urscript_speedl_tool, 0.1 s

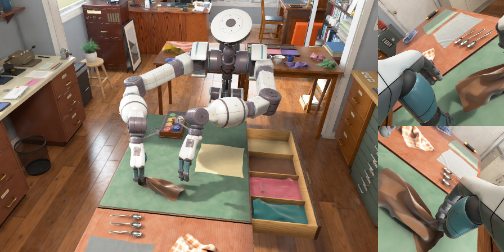R -231 989 1060, -1 100 0, -3 0 -100, 0, tips 21 52 152, 28 70 154, 7 66 153. L -11 918 1032, 0 100 0, 24 0 97, 84, tips 21 -6 153, 30 -110 155, 6 -111 155. Base. Camera 1849, 0 55 84, 100 0 0

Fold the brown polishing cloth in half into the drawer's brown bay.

speedl(in_tool([-0.058, -0.005, 0.048, 0.00, 0.00, 0.00]), a=5) # right
rq_move(255) # right
set_thumb([0.000, 0.000, 0.000]) # right
set_index([0.000, 0.000, 0.000]) # right
set_middle([0.000, 0.000, 0.000]) # right
speedl(in_tool([0.064, -0.004, 0.012, 0.00, 0.00, 0.00]), a=5) # left
rq_move(74) # left
set_thumb([0.000, 0.000, 0.000]) # left
set_index([0.000, 0.000, 0.000]) # left
set_middle([0.000, 0.000, 0.000]) # left
set_base([0.000, 0.000, 0.00])
